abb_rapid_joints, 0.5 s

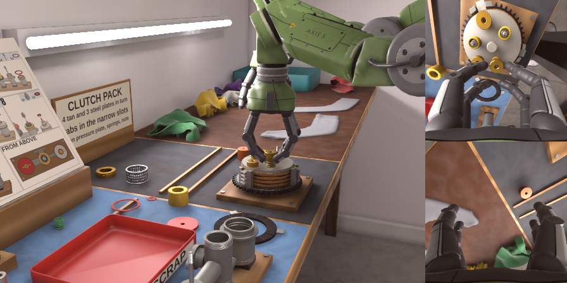R joints 23 -30 78 64 123 144 49, 415 -336 141, 0 0 -100, 63 78 0, 126, tips 18 -74 147, 18 74 146, -18 74 146, -18 -74 147. L joints -37 -37 82 59 47 -130 88, 360 -11 103, 0 0 -100, -100 -7 0, 28, tips 18 23 147, 18 -22 146, -18 -15 144, -18 14 144. Torso joints 782. Base. Camera 247 833 391, 25 -92 -29, -96 -26 -1
T_ROB_R: MoveAbsJ [22.5,-30.4,78.0,63.5,122.8,144.3,49.2], vmax, fine, tool0;
T_ROB_R: g_MoveTo 126.1;
T_ROB_R: Set_thumb [18.0,-74.5,146.9];
T_ROB_R: Set_index [18.4,74.2,146.3];
T_ROB_R: Set_middle [-18.4,73.8,146.4];
T_ROB_R: Set_ring [-18.4,-74.0,146.7];
T_ROB_L: MoveAbsJ [-36.7,-37.1,81.7,58.7,46.9,-129.6,87.7], vmax, fine, tool0;
T_ROB_L: g_MoveTo 28.4;
T_ROB_L: Set_thumb [18.3,22.5,146.7];
T_ROB_L: Set_index [18.4,-21.9,146.4];
T_ROB_L: Set_middle [-18.4,-14.6,144.0];
T_ROB_L: Set_ring [-18.4,14.0,144.2];
Set_torso [782.3];
Set_base [0.0,0.0,0.0];

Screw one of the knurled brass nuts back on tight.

T_ROB_R: Set_thumb [18.0,-74.4,146.9];
T_ROB_R: Set_index [18.4,74.1,146.4];
T_ROB_R: Set_middle [-18.4,73.1,147.0];
T_ROB_R: Set_ring [-18.4,-73.8,146.9];
T_ROB_L: MoveAbsJ [-39.7,-43.7,93.5,48.6,42.1,-121.8,149.7], vmax, fine, tool0;
T_ROB_L: g_MoveTo 17.4;
T_ROB_L: Set_thumb [18.3,16.3,146.9];
T_ROB_L: Set_index [18.4,-16.9,146.4];
T_ROB_L: Set_middle [-18.4,-17.0,146.3];
T_ROB_L: Set_ring [-18.4,17.0,146.4];
